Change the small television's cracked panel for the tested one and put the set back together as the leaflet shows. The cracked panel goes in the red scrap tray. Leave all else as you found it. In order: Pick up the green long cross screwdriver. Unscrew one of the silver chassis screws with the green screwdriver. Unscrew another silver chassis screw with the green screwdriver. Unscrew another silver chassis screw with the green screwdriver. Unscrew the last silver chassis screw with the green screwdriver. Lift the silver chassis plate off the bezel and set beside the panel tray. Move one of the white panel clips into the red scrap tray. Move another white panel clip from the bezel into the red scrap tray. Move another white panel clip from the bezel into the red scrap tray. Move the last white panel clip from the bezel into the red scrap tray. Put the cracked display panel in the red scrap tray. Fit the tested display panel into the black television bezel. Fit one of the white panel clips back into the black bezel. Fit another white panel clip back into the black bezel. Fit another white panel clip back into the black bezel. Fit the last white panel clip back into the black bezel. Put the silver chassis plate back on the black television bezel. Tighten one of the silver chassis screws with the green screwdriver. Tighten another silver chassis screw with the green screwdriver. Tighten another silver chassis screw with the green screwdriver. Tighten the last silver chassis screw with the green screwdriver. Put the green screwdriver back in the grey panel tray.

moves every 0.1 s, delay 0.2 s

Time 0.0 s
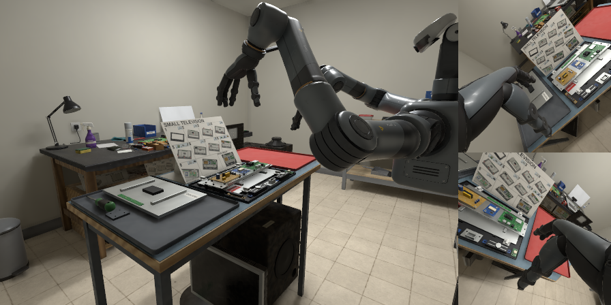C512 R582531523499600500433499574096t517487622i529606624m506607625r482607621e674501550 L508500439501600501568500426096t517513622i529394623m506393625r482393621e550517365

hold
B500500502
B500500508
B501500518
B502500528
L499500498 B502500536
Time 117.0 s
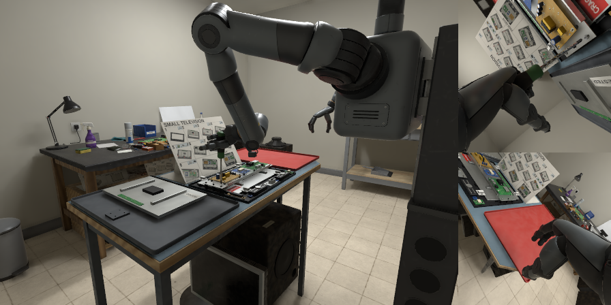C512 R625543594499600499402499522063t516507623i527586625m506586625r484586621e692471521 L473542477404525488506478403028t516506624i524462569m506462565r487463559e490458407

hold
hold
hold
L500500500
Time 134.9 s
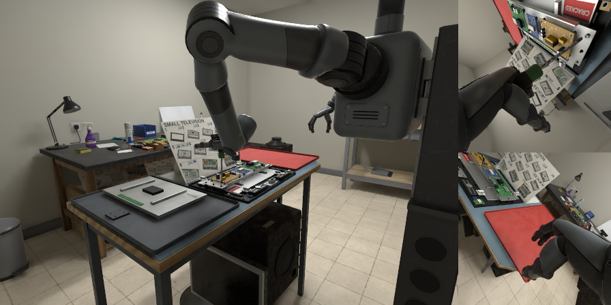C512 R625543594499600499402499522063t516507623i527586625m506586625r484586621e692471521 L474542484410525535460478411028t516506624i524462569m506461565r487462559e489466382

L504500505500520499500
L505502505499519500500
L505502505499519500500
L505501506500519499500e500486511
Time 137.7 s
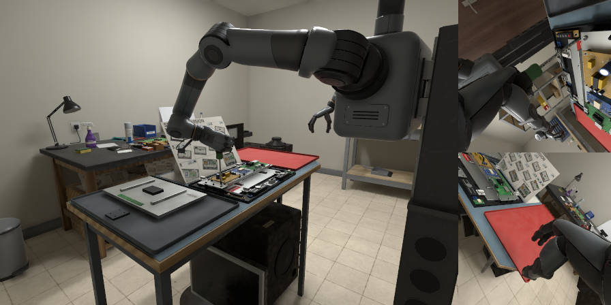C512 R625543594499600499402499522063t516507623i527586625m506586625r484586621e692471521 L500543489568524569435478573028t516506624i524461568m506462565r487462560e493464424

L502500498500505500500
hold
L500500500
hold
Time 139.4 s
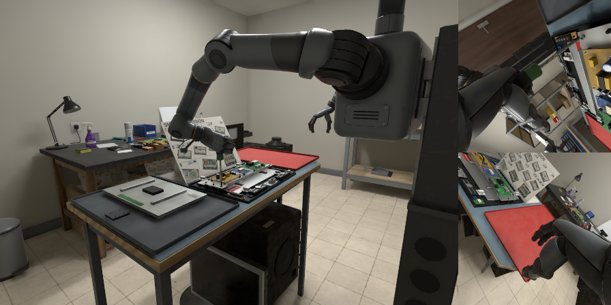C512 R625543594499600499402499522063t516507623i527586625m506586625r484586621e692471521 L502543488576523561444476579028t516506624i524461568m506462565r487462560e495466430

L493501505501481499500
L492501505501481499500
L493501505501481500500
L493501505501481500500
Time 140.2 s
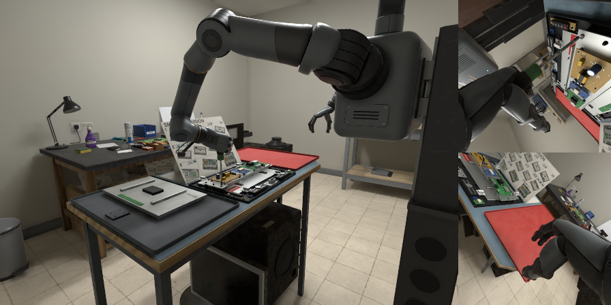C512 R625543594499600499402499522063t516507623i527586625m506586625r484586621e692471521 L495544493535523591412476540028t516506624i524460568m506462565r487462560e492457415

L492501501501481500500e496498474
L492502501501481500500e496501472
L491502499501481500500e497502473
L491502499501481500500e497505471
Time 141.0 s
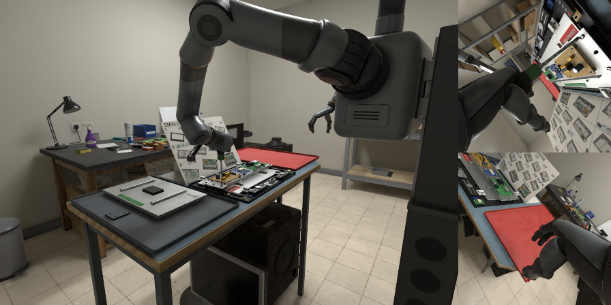C512 R625543594499600499402499522063t516507623i527586625m506586625r484586621e692471521 L486544494480523595404476486028t516506624i524460568m506462565r487462560e490455395

L492502496501481501500
L492502495502481501500
L493502495502481500500
L493501495501481501500
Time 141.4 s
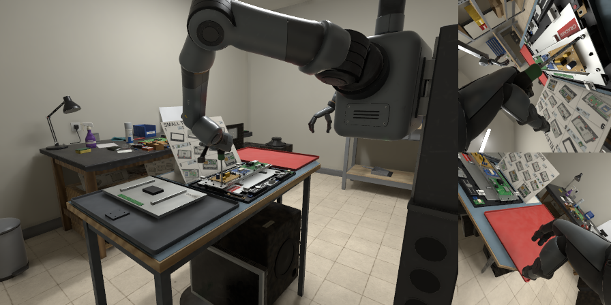C512 R625543594499600499402499522063t516507623i527586625m506586625r484586621e692471521 L482544493454523585412476459028t516506624i524460568m506462565r487462560e490460384

L494501494501481501500e502525480
L494501493501481500500e501517489
L494501494501481501500e499510499
L494501494501481501500e498506506
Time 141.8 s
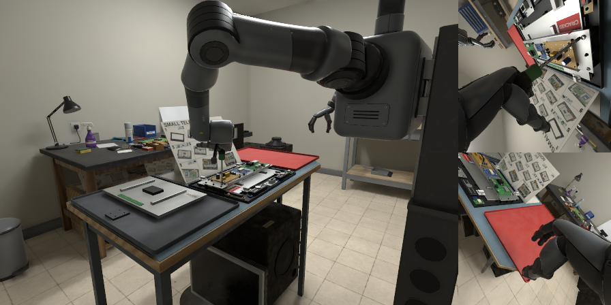C512 R625543594499600499402499522063t516507623i527586625m506586625r484586621e692471521 L478544490432523569427476436028t516506624i524460568m506462565r487462560e490470374

L494500493501480501500
L494500492500481501500
L496500494500488501500
hold
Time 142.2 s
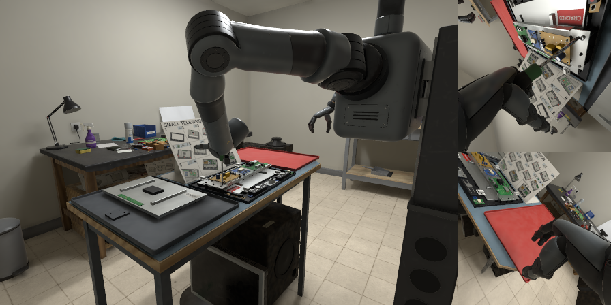C512 R625543594499600499402499522063t516507623i527586625m506586625r484586621e692472521 L475544486415523547448477418028t516506624i524460568m506462565r487462560e490473375

hold
hold
L499500497500492501500
L497500494500484501500
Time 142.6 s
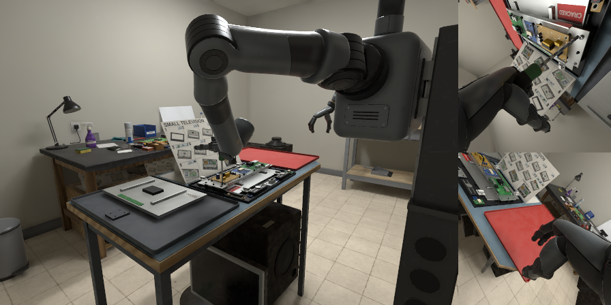C512 R625543594499600499402499522063t516507623i527586625m506586625r484586621e692472521 L474544485410523538457476413029t516506624i524460568m506462565r487462560e489473377

L497500493500481500500m500497500r500500499
L498499492500481500500m500495500r500501499
L499499491499481501500m500495501e496506520
L500499491499481501500m500495500r500501498e496506522
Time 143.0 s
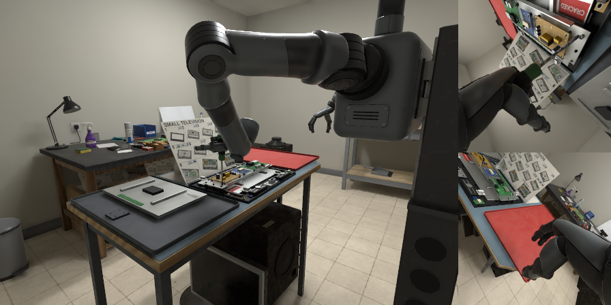C512 R625543594499600499402499522063t516507623i527586625m506586625r484586621e692472521 L473544482405523521474477406029t516506624i524460568m506461565r487462560e488476381

L500499492500481500500m500497498
L500499493500481500500m500498495r500500498
L501500493500481500500
L501500493500481501500
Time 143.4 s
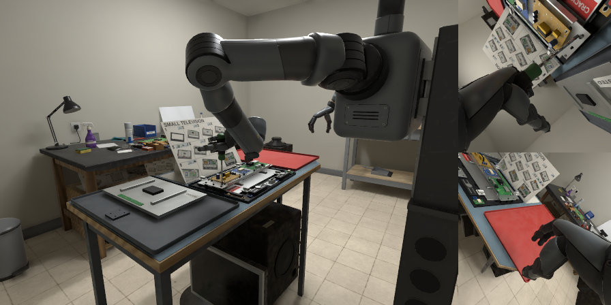C512 R625543594499600499402499522063t516507623i527586625m506586625r484586621e692471521 L473544477403523493501476403031t516506624i524460568m506458567r487463559e487479389

L502500493500481501500m500503496r500499501
L503500492500481500500m500504495r500498501
L504500492500481500500m500504495r500497501e503511521
L505501493500481500500m500502494e503511521
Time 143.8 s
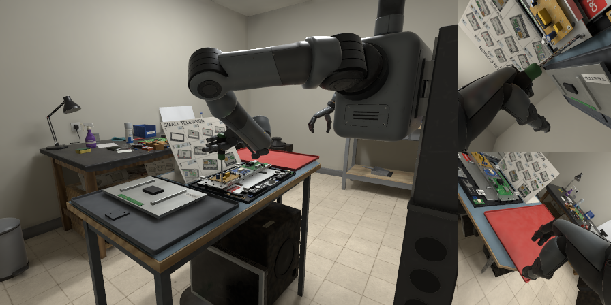C512 R625543594499600499402499522063t516507623i527586625m506586625r484586621e692471521 L474544473409523466529476407030t516506624i524460568m506459566r487463559e487485398

L505501493500481500500m500500494r500498499e504512520
L505501494499481500500m500498494r500499497e504492529
L505501495499481500500e506463543
Re500500499 L504500495500481500500e509456543
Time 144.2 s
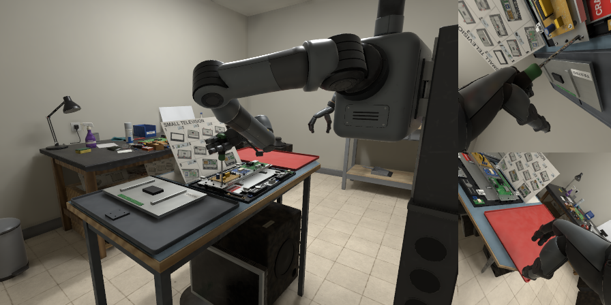C512 R625543594499600499402499522063t516507623i527586625m506586625r484586621e692472521 L476544468422523441554476419028t516506624i524460568m506462565r487461561e488490406

L504500495500481500500m500498500r500502499e512465537
Re501502499 L505499495500481500500i500499498m500496500e513476531
L506500495500481500500m500495500r500503499e513482526
L507500495500481500500e513487523
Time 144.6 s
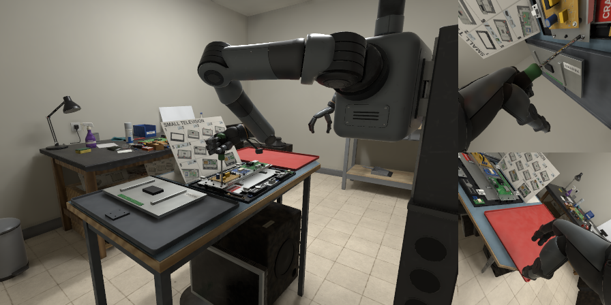C512 R625543594499600499403499522063t516507623i527586625m506586625r484586621e692470521 L479544465442523422575476438029t516506624i524460568m506461565r487462560e491474423

L508499496500481500500i500499498m500497497r500501499e512489520
L509500497500481499500m500499495r500499499e512492518
L509501497500481499500e511494516
L508500497500481499500e510496514
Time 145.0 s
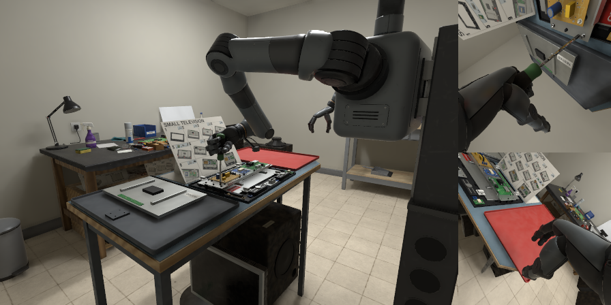C512 R625543594499600499402499522063t516507623i527586625m506586625r484586621e692471521 L483544463467522408589477462030t516506624i524460568m506458567r487464559e497468433

L507500498500481500500m500501498r500498500e510496513
L507500499500481500500m500502497r500497500e510497512
L508499500501481500500m500502496r500496500e510497512
L508499501500482500500m500501494r500496500e510498511
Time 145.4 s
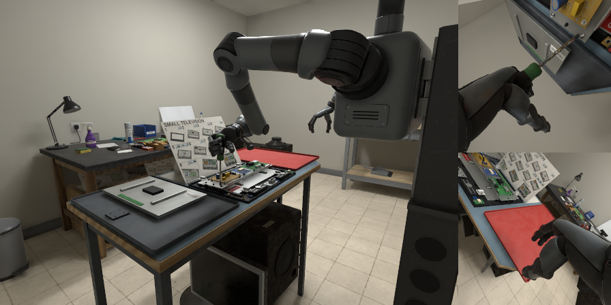C512 R625543594499600499402499522063t516507623i527586625m506586625r484586621e692471521 L488544461495522403597476489030t516506624i524460568m506459566r487464559e502466440

L508500502500482499500m500500493e510500512
L508500502500481499500m500499493r500498498e510501511
L508500501500481500500e510500510
L508499502500482500500e511500510
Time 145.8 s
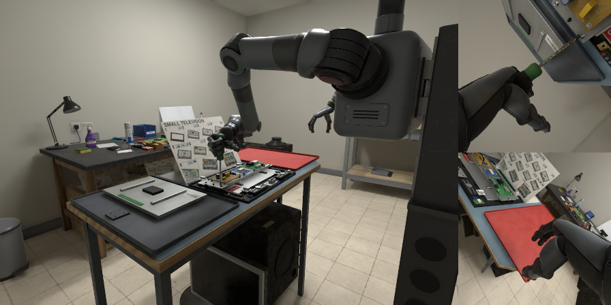C512 R625543594499600499402499522063t516507623i527586625m506586625r484586621e692471521 L493544462522522405596476517029t516506624i524460568m506461565r487461560e506465445

L507499502500483500500e511500510
L506499502500484500500e510501509
L505499502500488500500e508501507
L504500501500492500500e506501505
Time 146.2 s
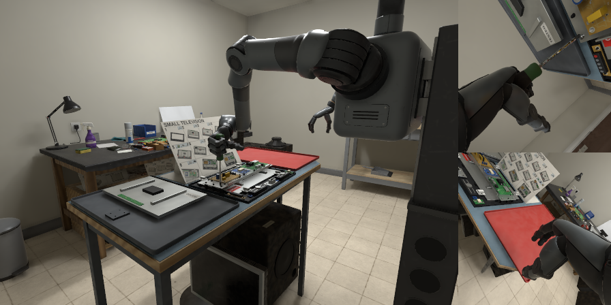C512 R625543594499600499402499522063t516507623i527586625m506586625r484586621e692471521 L497544464548522415587476543029t516506624i524460568m506461565r487461560e511466450

L501500500500495500500e503501503
L500500500
hold
hold
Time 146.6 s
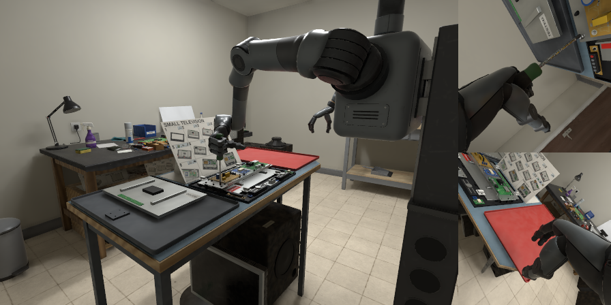C512 R625543594499600499402499522063t516507623i527586625m506586625r484586621e692471521 L499544465559523423581476554029t516506624i524460568m506461565r487461560e514466452

L500498500
L500497500
L500496500
L500496500500502500500
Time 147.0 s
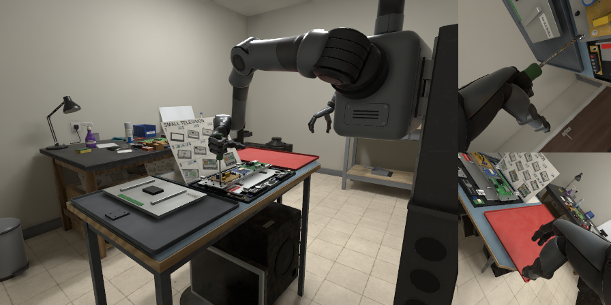C512 R625543594499600499402499522063t516507623i527586625m506586625r484586621e692471521 L499543465559523423580476555029t516506624i524460568m506461565r487461560e514466452

L497497498500508500500m500498500r500503499
L495498497500514500500m500496500r500505499e506489502
L494498497500517500500m500495500r500505498e508486503
L493498497500519500500r500504498
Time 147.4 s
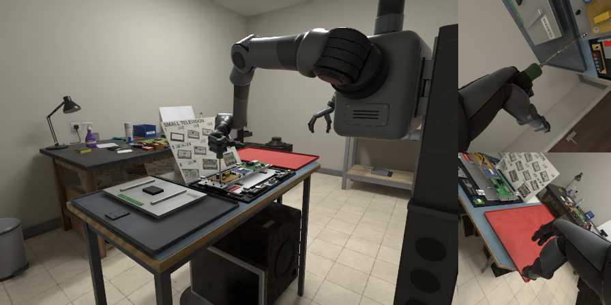C512 R625543594499600499402499522063t516507623i527586625m506586625r484586621e692471521 L498542464553522418584476548029t516506624i524460568m506460566r487462560e514464452

L492499497501519500500m500497497r500500498
L492500497501519500500m500499495r500496499
L492500498500518500500
L492499498500518500500
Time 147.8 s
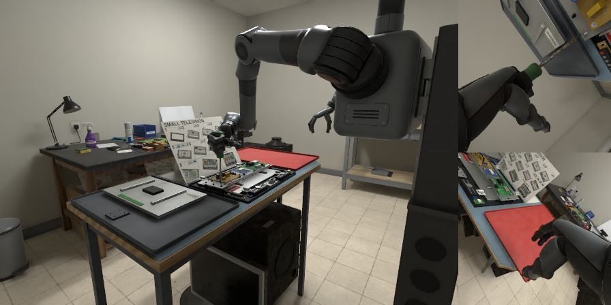C512 R625543594499600499402499522063t516507623i527586625m506586625r484586621e692471521 L494542462528522407594476523031t516506624i524460568m506458567r487466558e517459453

L492499499501519500500m500502497r500497502
L493500499501519500500m500503496r500496503e508486499
L492500500500519500500m500503495e508487500
L492499501500519500500m500501494r500497501e500490495
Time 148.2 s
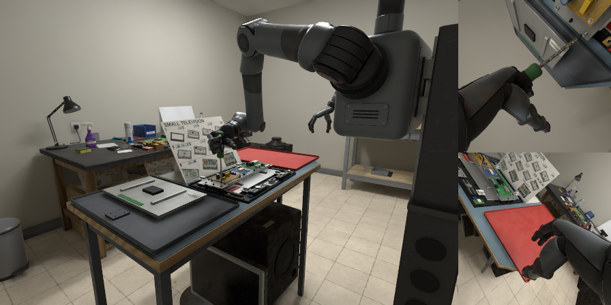C512 R625543594499600499402499522063t516507623i527586625m506586625r484586621e692471521 L489542462501522403597476495030t516506624i524460568m506460566r487463560e518453452

L492500501501518500500m500499493r500499498e492492491
L492501501501518500500m500498494r500502496e489494488
L492500502500518500500e488495488
L493500503500519500500e487497487
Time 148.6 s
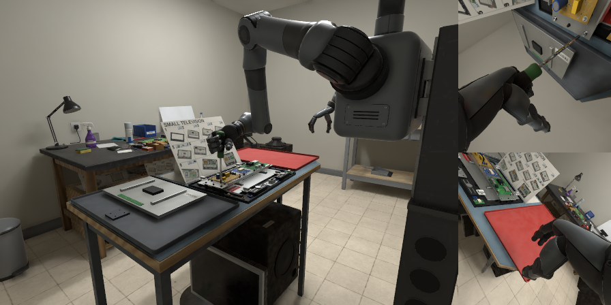C512 R625543594499600499402499522063t516507623i527586625m506586625r484586621e692471521 L484542462474522406592476468029t516506624i524460568m506461565r487460561e519448450

L494499504500519500500m500497500r500502499e487497486
L494499504500518500500m500495500r500502499e487498486
L494500505501518500500m500495501r500502499e484500483
L494501505501519500500m500496499e481504480
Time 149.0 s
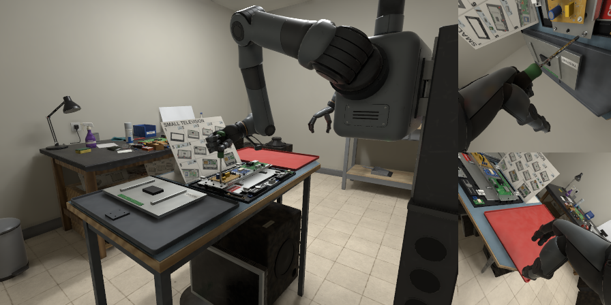C512 R625543594499600499402499522063t516507623i527586625m506586625r484586621e692471521 L480542464448522417579475444029t517506624i524460568m506460566r487463560e513447445

L494501505500519500500m500497497r500500499e480506478
L494500505500518500500m500499494r500498499e480506477
L495499505500518500500e480507475
L496499506500519500500e481507474
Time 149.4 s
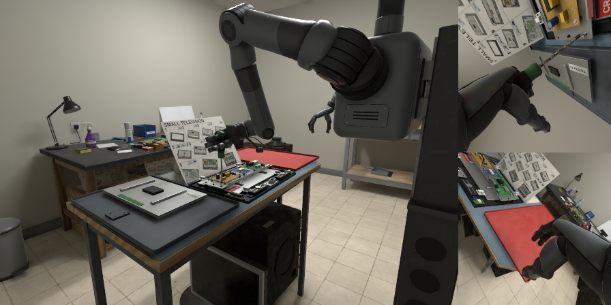C512 R625543594499600499402499522063t516507623i527586625m506586625r484586621e692471521 L477542467427522435560476424031t517506624i524460568m506458567r487464559e506448437

L496500507500519500500m500502497r500499500e483508473
L496500507500519500500m500503496e484509471
L496500507500519500500m500503495r500498501e485510470
L497501507500519500500m500502494r500498500e486510469
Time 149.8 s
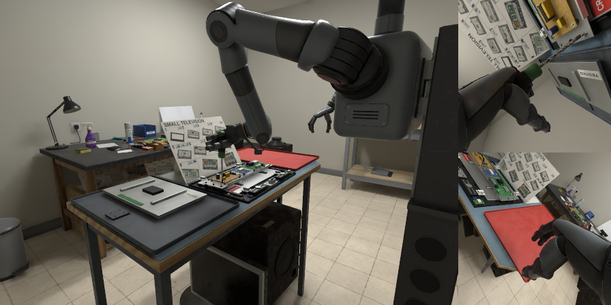C512 R625543594499600499402499522063t516507623i527586625m506586625r484586621e692471521 L475542471412523458537476410030t517506624i524460568m506460566r487463559e498451426

L497501507500518500500m500500494e488511468
L498501507500519500500m500498494r500499498e489512466
L498501508500519500500e491512464
L498502506500518500500e494511466
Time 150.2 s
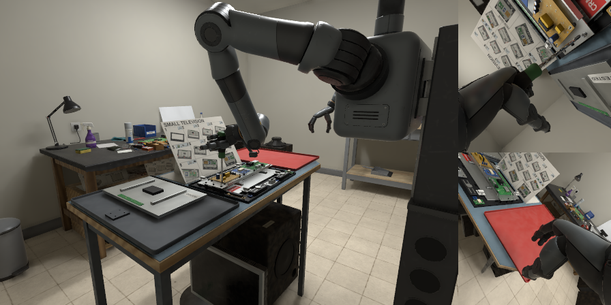C512 R625543594499600499402499522063t516507623i527586625m506586625r484586621e692471521 L473542476404522484510475404029t517506624i524460568m506461565r487462560e492456413

L498501503500511500500m500498500r500501499e497507478
Lm500497500
L499500501m500496500r500502499
Lm500496498
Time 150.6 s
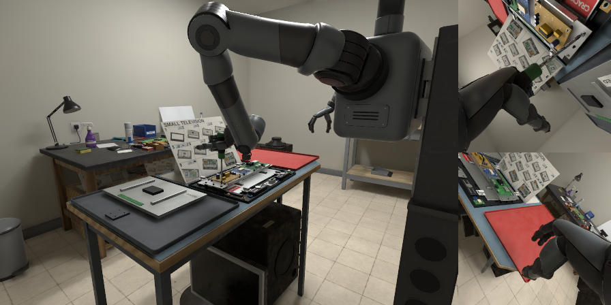C512 R625543594499600499402499522063t516507623i527586625m506586625r484586621e692471521 L473542479403522504491475403029t517506624i524460568m506460566r487462560e489460400

Lm500497496
Lm500499494r500499498
L501500501500505499500e499502491
L501499505501512499500e498506477
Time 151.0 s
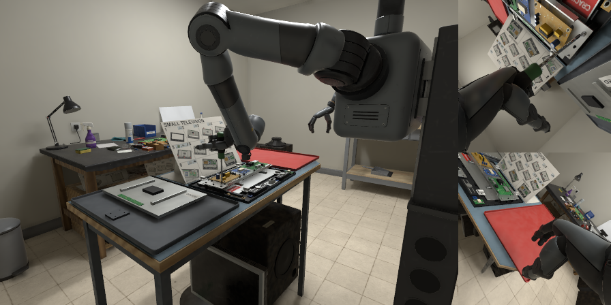C512 R625543594499600499402499522063t516507623i527586625m506586625r484586621e692471521 L472542479403522504491475404030t517506624i524460568m506458567r487464559e489460400

L501499507501517500500m500501498r500498501e499510468
L502499507500519500500m500502497e501511465
L502498506500519500500r500497502e502511466
L503499507500519500500m500501495e503510469
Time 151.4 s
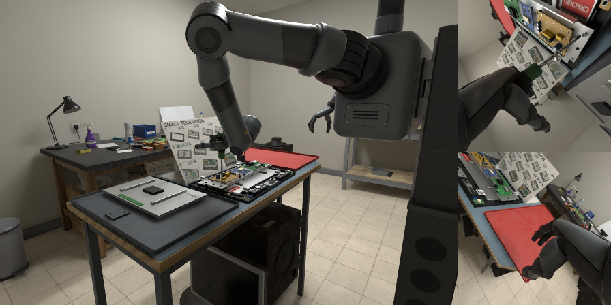C512 R625543594499600499402499522063t516507623i527586625m506586625r484586621e692471521 L473542482405522522473476407030t517506624i524460568m506460566r487463559e488462392

L503500507500520500500m500499494r500498499e504510473
L504500507500520500500r500500498e504507479
L504499507500519499500
L505500506500519499500
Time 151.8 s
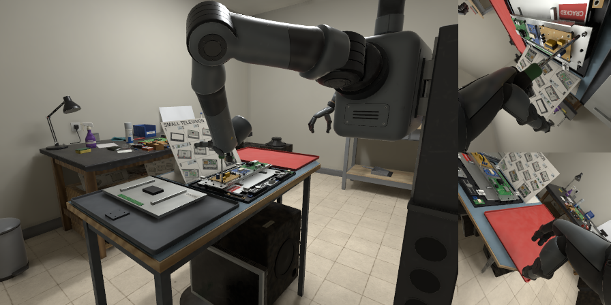C512 R625543594499600499402499522063t516507623i527586625m506586625r484586621e692471521 L475542486415522548448476418029t517506624i524460568m506461565r487461561e489467379

L505500506500519500500m500498499r500502498
L505500506500519500500m500497499r500503498e501489505
L504501505499519499500m500496499r500503497e500481515
L505500505499519499500e499479520
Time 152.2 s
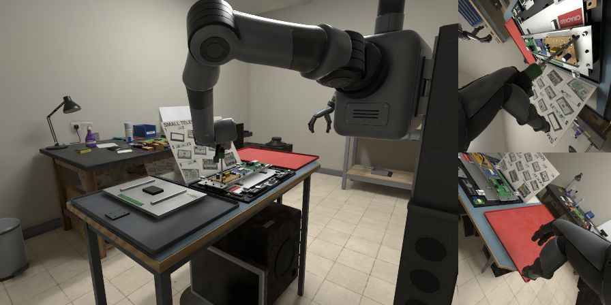C512 R625543594499600499402499522063t516507623i527586625m506586625r484586621e692470521 L478542490432521570427476436029t517506624i524460568m506460566r487462560e491468374

L506499505499519499500m500497497r500500498
L507500503499519500500m500498495r500498499
L508501502499519500500
L508501503499519500500
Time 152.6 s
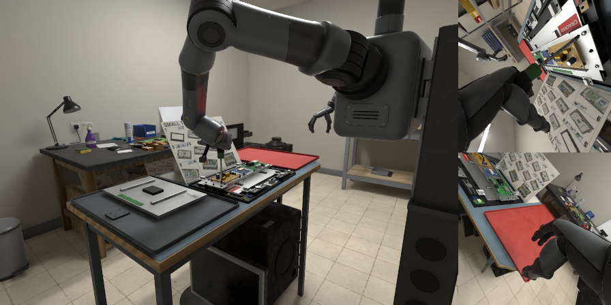C512 R625543594499600499402499522063t516507623i527586625m506586625r484586621e692471521 L481542493454521586412476459030t517506624i524460568m506459566r487464558e490460382

L508500503499518500500m500501498r500498501
L509500502499518500500r500498502
L509500501499519500500m500502496r500497503
L508500501500519500500m500501495r500497502
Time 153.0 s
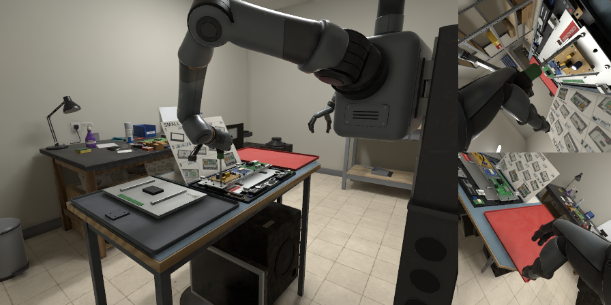C512 R625543594499600499402499522063t516507623i527586625m506586625r484586621e692471521 L486542494480522595404476486030t517506624i524460568m506460566r487463559e490456391

L508500501500518500500m500500494r500498500
L508500500500518500500m500498494r500500497
L508499499500518500500e501502523
L508499498499518500500
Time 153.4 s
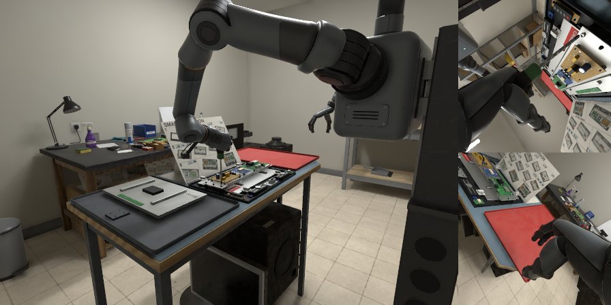C512 R625543594499600499402499522063t516507623i527586625m506586625r484586621e692471521 L491542494508522597404476513029t517506624i524460568m506461565r487460562e490456400

L508499498500518500500m500498500r500502499
L508501497500519500500m500497500r500503498
L507501497500519500500r500503498
L507500497500518500500m500497498r500502497
